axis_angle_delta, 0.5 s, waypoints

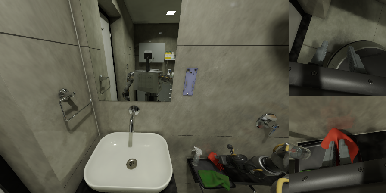R 386 -776 726, 66 -25 -70, -36 -93 0, 9. L 248 195 498, 50 -18 -85, -34 -94 0, 44. Base. Head -24 22. Camera 135 -38 1452, 85 -38 -37, -41 -91 0

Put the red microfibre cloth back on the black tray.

right position: 1.2 -0.5 -6.5; rotation: -0.67 -0.11 -0.74 0.4; gripper: 0.5
left position: 0.0 0.0 0.0; rotation: -0.05 -0.42 -0.91 0.5
base: 0.0 0.0 0.0
head: 0.3 0.1
